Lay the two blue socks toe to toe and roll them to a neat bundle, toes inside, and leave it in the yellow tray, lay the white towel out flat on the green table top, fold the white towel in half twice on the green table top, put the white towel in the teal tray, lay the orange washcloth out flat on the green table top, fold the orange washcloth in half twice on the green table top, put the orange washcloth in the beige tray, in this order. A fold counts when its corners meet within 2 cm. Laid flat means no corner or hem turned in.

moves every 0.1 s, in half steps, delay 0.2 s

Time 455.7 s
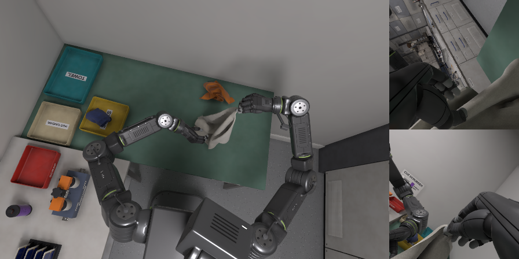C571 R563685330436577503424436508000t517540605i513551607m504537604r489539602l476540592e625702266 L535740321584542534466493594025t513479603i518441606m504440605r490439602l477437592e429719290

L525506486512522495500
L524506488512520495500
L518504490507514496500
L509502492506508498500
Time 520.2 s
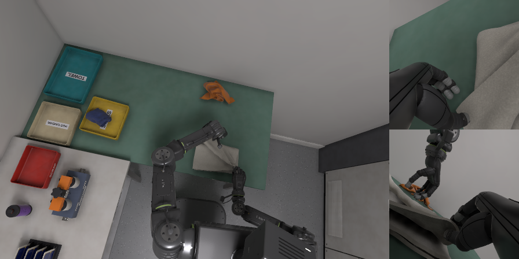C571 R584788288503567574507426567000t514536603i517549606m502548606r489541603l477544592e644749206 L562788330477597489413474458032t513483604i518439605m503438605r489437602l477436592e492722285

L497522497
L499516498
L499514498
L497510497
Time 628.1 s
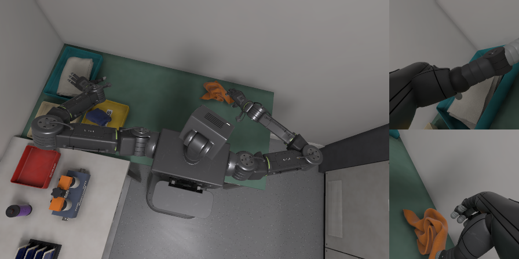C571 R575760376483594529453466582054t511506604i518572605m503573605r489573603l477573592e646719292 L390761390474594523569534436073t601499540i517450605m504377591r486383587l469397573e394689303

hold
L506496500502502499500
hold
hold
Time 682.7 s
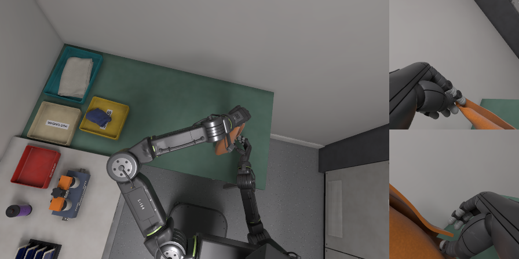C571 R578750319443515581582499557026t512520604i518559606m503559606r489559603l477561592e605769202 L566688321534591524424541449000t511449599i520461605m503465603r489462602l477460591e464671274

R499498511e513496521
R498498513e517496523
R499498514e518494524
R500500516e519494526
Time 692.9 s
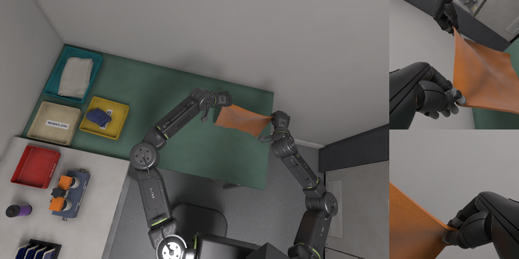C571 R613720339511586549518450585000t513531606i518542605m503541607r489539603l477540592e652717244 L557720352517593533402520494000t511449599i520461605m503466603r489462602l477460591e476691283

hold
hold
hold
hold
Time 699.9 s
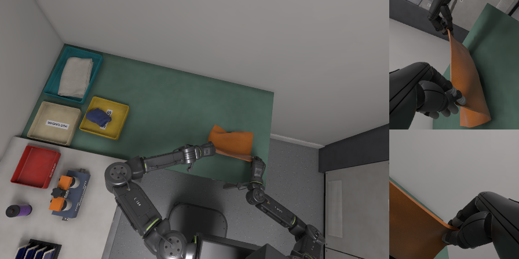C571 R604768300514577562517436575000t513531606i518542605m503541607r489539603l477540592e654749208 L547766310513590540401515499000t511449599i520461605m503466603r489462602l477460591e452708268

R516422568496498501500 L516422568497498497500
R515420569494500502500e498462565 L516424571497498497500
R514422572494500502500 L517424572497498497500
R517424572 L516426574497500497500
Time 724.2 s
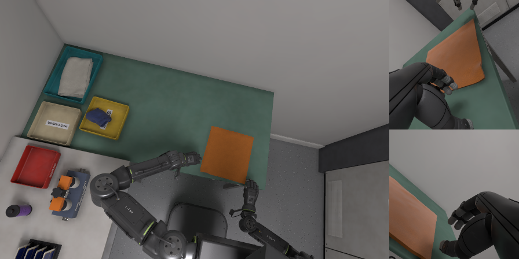C571 R598783269515575565516434573027t512520605i518559605m503559605r489560602l477561592e650755179 L526778294499600507402501480049t513492604i517430605m503430605r489430603l477428592e441707256

R516478555480500504500 L534490555499470498500t501483497i500509499m500505499e533506535
R514478556480500504500 L536490554500470500500t500497500i500502500m500502500
R514480556480500504500 L534490552500470500500t499503500i500499500m500501500
R514480556480502504500 L534492552502468499500t499508501
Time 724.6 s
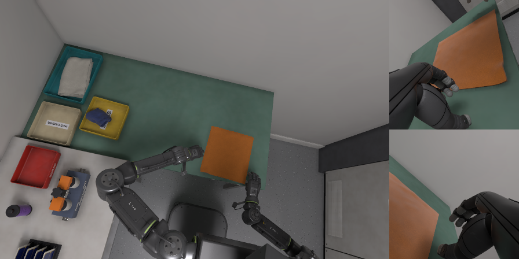C571 R601780277513581556518442580038t512514605i518564605m503565605r489565602l477567592e650755185 L531776302498600506406501465035t513483604i517436605m503435605r489434603l477433592e446709261

R516482555478502505500e504492563 L534492552500468497500i500498500m500499500
R515484558478500505500 L534494552500470497500
R515486558478500505500 L533496551499470498500
R515488558480500504500 L532498549500470500500
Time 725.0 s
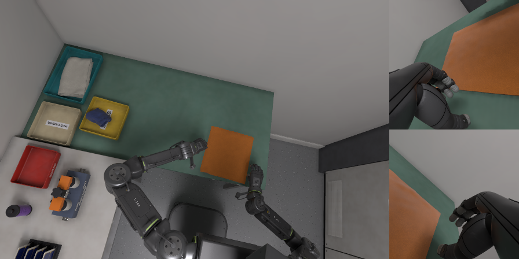C571 R603778286511588547520452586038t512514605i518565605m503565605r489565602l477567592e650755194 L536775311498600505413501450037t512485604i517435605m503436605r489434603l477433592e452711267

R514490556481500506500 L533498548500468500500
R513492558481500506500 L533498548500470500500
R513494558481502506500 L535500547499470498500
R512496561480502504500 L535500547497472500500
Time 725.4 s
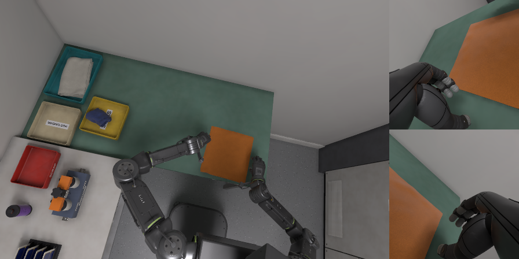C571 R605776295509593536521463591038t512514605i518565605m503565605r489565602l477567592e650753204 L541775320498600504423500436038t512486604i517435605m503436605r489434603l477433592e458713271

R514498559480502504500 L533504545497474500500
R514502559480502504500e485480563 L534504542497474500500
R513506558481502506500 L534506542497474500500
R513508558481502506500 L534508542497474503500
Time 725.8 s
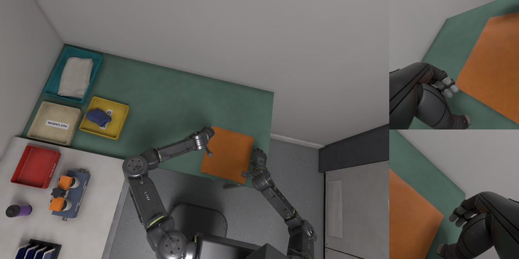C571 R607776304507597525523474594038t512514605i518565605m503565605r489565602l477567592e648752214 L547775328497600501434499425038t512486604i517435605m503436605r489434603l477433592e467716275

R512508561481502506500 L532510544497474503500e563506525
R512510561481502506500 L531512542496474501500
R512512561481502506500 L532514541497474500500
R512512561481502506500 L534516539497474500500
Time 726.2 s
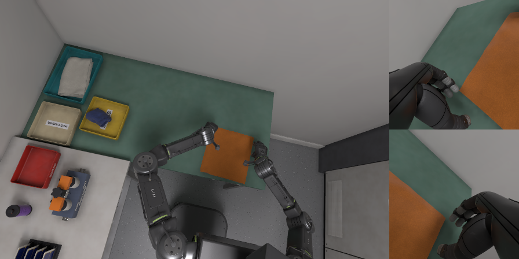C571 R610778314504599514524485596038t512514605i518565605m503565605r489565602l477567592e645749223 L552777335497600498445497416038t512486604i517435605m503436605r489434603l477433592e476717279

R511514562481502506500 L535516538497474500500
R512516563481502506500 L535518538497474500500
R511520562481502506500 L534520537496474501500
R510520557483502504500 L530522532497476503500
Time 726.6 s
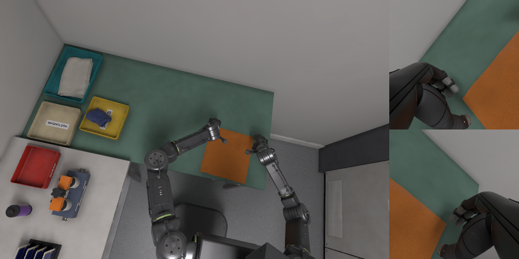C571 R612780323501600503526497597038t512514605i518565605m503565605r489565602l477567592e640746232 L558779342497600495458494409038t512486604i517435605m503436605r489434603l477433592e486719282

R505514540487500503500 L521516521498482501500
hold
hold
hold
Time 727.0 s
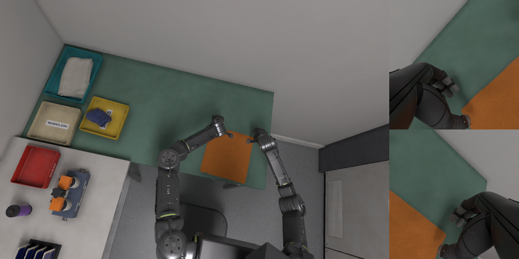C571 R613783333498600493526508596038t512514605i518565605m503565605r489565602l477567592e634741242 L563783347497600492470492405038t512486604i517435605m503436605r489434603l477433592e497720283

L500498497
hold
hold
hold
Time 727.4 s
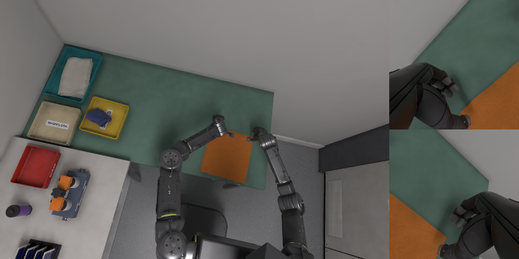C571 R613784334497600491526509596038t512514605i518565605m503565605r489565602l477567592e633740243 L563783348498600493472492404038t512486604i517435605m503436605r489434603l477433592e499721283

hold
R497498497
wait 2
R500514500 L497514500
R500528503 L497530503
R501538504 L496540501
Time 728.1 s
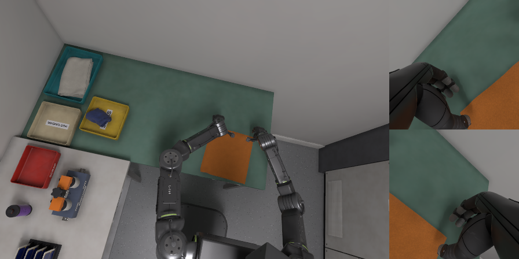C571 R613784334497600492526509596038t512514605i518565605m503565605r489565602l477567592e633740243 L563783348497600493472492404038t512486604i517435605m503436605r489434603l477433592e499721283

R501540504 L497540500
R501536504 L497536500500500500500
R500530500499500498500 L499528498
R500524500 L499520498
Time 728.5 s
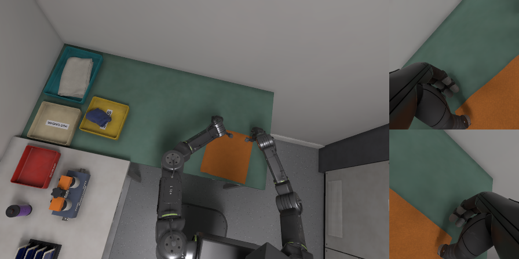C571 R613790335497600491526509596038t512514605i518565605m503565605r489565602l477567592e631741243 L563789349497600492472492404038t512486604i517435605m503436605r489434603l477433592e501723282

R499518498 L500516497
R500514500 L499514496
R500512497 L499512496
R500508497 L497508497
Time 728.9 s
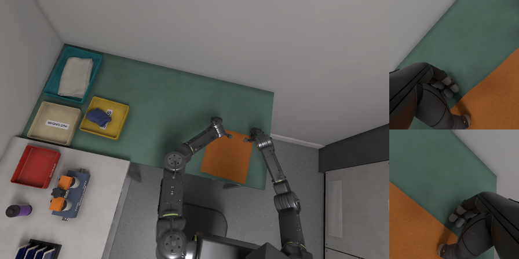C571 R613794335498600491526510596038t512514605i518565605m503565605r489565602l477567592e629741244 L563793349497600492472492404038t512486604i517435605m503436605r489434603l477433592e502725281

R500506497
L497502497
hold
hold
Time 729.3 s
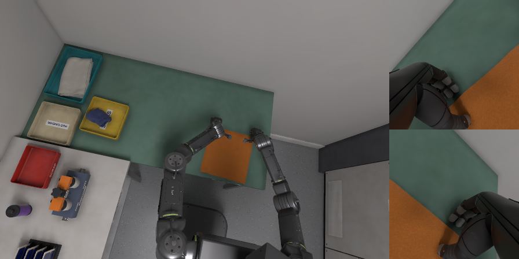C571 R613795335498600491526509596038t512514605i518565605m503565605r489565602l477567592e628742244 L563794349498600492472492404038t512486604i518435605m503436605r489434603l477433592e503726281

R499504496 L499504498
R499504493501500502500 L499506498
R499506493503500500500 L499506498503500500500
R498508491e503500495 L499508498e507498499
R499508493 L499508498503500500500i500500501m500499500
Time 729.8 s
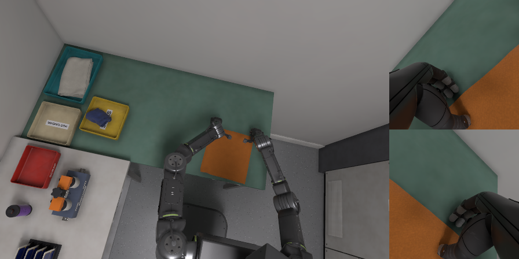C571 R613795335498600492526508596038t512514605i518565605m503565605r489565602l477567592e628742243 L563794349498600493472493404037t512486604i518436605m503436605r489434603l477433592e503726280

hold
Li500499501m500498501
Ri500497500 Lm500499500
hold
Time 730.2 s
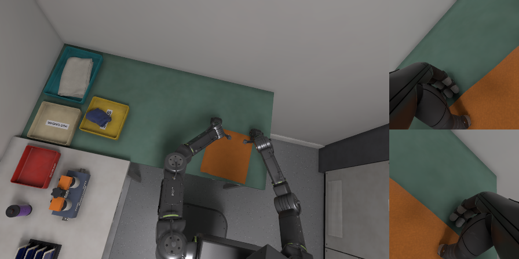C571 R613795334498600493526507596039t512514605i518567605m503565605r489565602l477567592e629742243 L563794349498600495472495404038t512486604i518437605m503435605r489434603l477433592e503725281

Rt501499500i500496500 Li500498500
Rt500503500m500498500r500497500l500499500 Lt500497500i500503500m500503500r500503500l500502500
R499504493t500505500i500495500m500495500r500494500l500497500 L497504497t500495500i500505500m500505500r500506500l500504500
R499500490 L498500494496500501500l500504500
R499500490t500504500i500495500m500495500r500494500l500496500 L496500493t500495500i500505500m500505500r500506500l500504500
R499500490t500504500i500495500m500495500r500494500l500496500 L497500490t500496500i500506500m500504500r500506500l500504500
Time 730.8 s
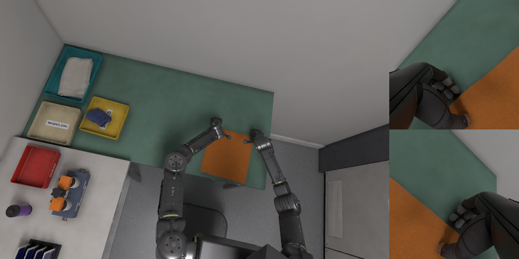C571 R613795334498600493526507596034t512517605i518566605m503562605r489561602l477565592e629742242 L563794349498600495472495404033t512484604i518438606m503438605r489438603l477436592e503725281

R498500489t500504500i500495500m500495500r500494500l500496500 L497500490t500496500i500506500m500505500r500506500l500505500
R498498489t500504500i500495500m500495500r500494500l500496500 L497500490t500496500i500506500m500505500r500506499l500505500
Rt500504500i500495500m500495500r500494500l500495500 L498500491t500496500i500506500m500505500r500506499l500505500
R498498491t500504500i500495500m500495500r500494500l500495500 L498500491t500495500i500506500m500505500r500506500l500505500
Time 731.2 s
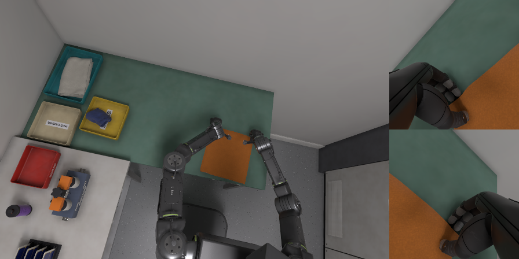C571 R613795333498600493526508596024t513522605i518560605m503556605r489554603l477560592e630743241 L562794348498600493472493404023t513480604i518444606m503444605r489445603l477441592e502725281

Rt500504500i500495500m500495500r500494500l500494500 L498500491t500495500i500507500m500505500r500505500l500506500
R499500493t500504500i500495500m500495500r500494500l500494500 Lt500495500i500507499m500505500r500505500l500506500
Rt500505500i500495500m500495500r500494499l500494500 L499500493t500494500i500508499m500505500r500505500l500506500
Rt499505500i500495500m500495500r500494499l500494500 Lt500494500i500507499m500505500r500505500l500506500
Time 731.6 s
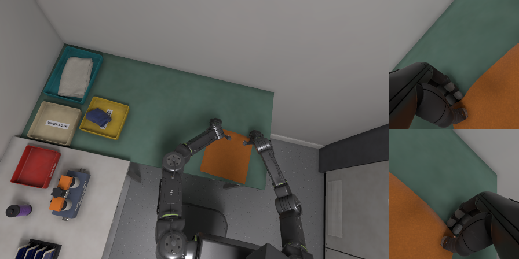C571 R613795332498600492526508596014t513526605i518554605m503550605r489547603l476554592e631743241 L562794347498600493472493404013t513476605i518451606m503450605r489452602l476448592e501725281

R500498497t499505500i500495500m500494500r500494500l500494500 L499500496t500494499i500506499m500505500r500505500l500506500
Rt499506500i500495500m500494500l501494500 Lt500493500i500506499m500505500r501506500l501506500
Rt500507499i500494500m500493499l501493499 Lt499492499i500506498m500506499l501506500
Rt499509499i500494499m501493498 Lt499497499m500506499
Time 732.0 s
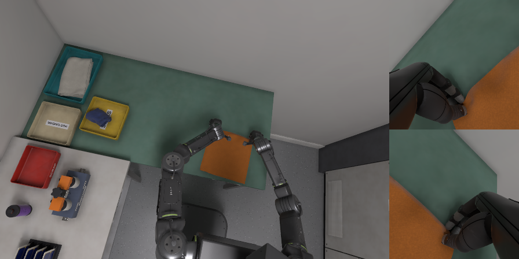C571 R613795332498600492526508596005t513529605i518548606m503545606r489539602l476546592e631743240 L562794347498600493472493404004t513472605i518456606m503455606r489458602l476455592e501725281

Rt499504499i500493499 Lt500491498m500503499
Ri500493498m501496498 Lt500485496i499505498m501504498
Lt501481494i499506497m501504497
Rt500511497i499498499m500495498 Lt501481494
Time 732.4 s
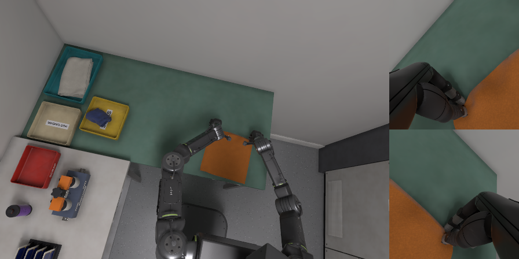C571 R613795332498600492526508596002t513529606i518544606m503543607r489538603l477540591e631743240 L562794347498600493472493404002t513473606i518460605m503457606r490462603l477460592e501725281

Rt500516495i499496498m500495497 Lm500505498
Rt500519494i499494498m501494497
Rm501494497 L499500498
hold
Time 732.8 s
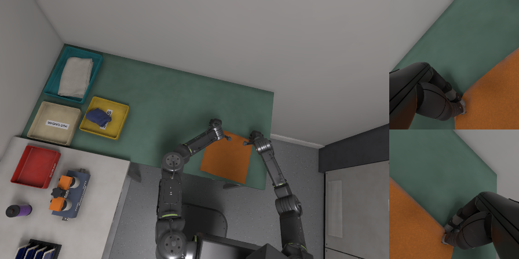C571 R613795331498600492526508596001t513530606i518544606m503543607r489538602l477540591e631743240 L562794346498600493472493404000t513469605i517466602m503458606r490462602l477460592e501725281

Rt501519494i499492497 Lt501484494i499502499
Rt501522492i498490496m501491496 Lt502480493i499503499m501506497
R500498497t501523492 Lt502480492i499504498
Rt501523491 L499498498
R500496497 L499496498
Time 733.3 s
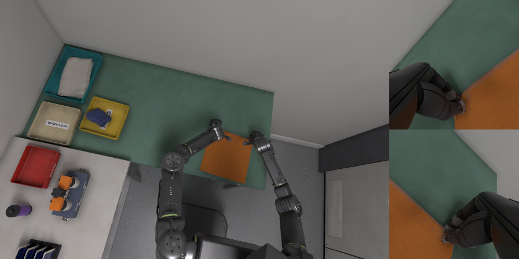C571 R613795332498600492526508596000t514532606i518544606m503544607r489538602l477540591e631743240 L562794346498600493472493404000t513468605i517465603m503458606r490462602l477460592e500725281

R500494497 L499494498
R499490496502502499500 L499490496503500500500
R498486494504500499500m500490495 L498484491504500499500
R498482491504500499500 L498480489504500499500
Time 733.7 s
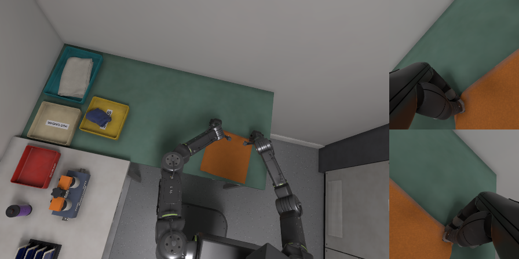C571 R613794331498600492526508596000t514536605i516542605m504543608r489538602l477540591e632743240 L562794347498600493472493404000t512467605i515464603m504457606r490462602l477460592e500725281

R497476490504500499500 L498474486504500499500
R495472488504500499500 L497472484504500499500
R495466488504500499500i500490496 L497468481504500499500
R495466485504500499500 L497466481
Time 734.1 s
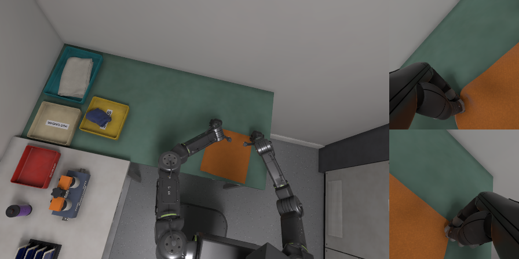C571 R612791330499600494526506596000t512539604i516543606m504538605r489538602l477540591e633744239 L562791345498600496472495404000t512467605i515464603m504457606r490462602l477460592e497724281

R495474488 L497474484
R498484491t501500500i501498499m499503500r500504500l500503500 L499484490502500499500
hold
Rt500502500i500497499
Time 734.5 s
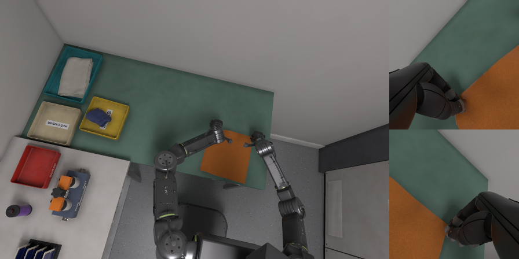C571 R612787329499600497526503596000t512539604i517542606m504538605r489538602l477540591e635744237 L562786343499600497472497404000t512467605i515464603m504457606r490462602l477460592e493723281

Rt501508497i499494498m500499499
hold
Rt501505498i500495498m500499499
Rt501505498
Rt501506498i499494498
Rt501507497i499494498
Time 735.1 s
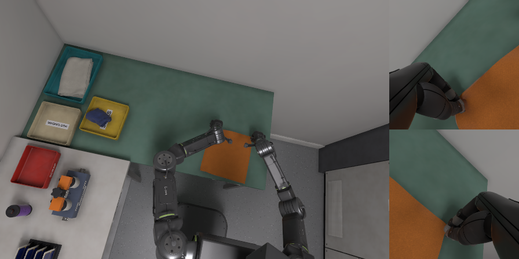C571 R612786329499600497526503596000t512539604i518543606m503540604r489542603l477543591e635744237 L562786343499600498472498404000t512467605i515464603m504457606r490462602l477460592e493723281

hold
Rt501504499i500495499
Rt501504498
Rt501503499i499496499
R498500501t501501499i499499499m500501500r500501500l500501501
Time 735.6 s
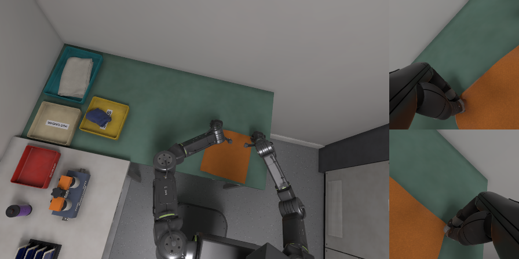C571 R612786329499600497526504596000t512539604i518542605m503541604r489542603l477543591e635744237 L562786343499600498472498404000t512467605i515464603m504457606r490462602l477460592e493723281

R497504508500498500500t501494501i500506501m500507501r500507501l498507501
R495508515500496500500t501482502i501518502m499518502r500516501l498516501
R493512519500494500500t500476501i501520500m499524502r500518500l500521500
R493514519500494500500t500480500i500517499m501517500r501518499
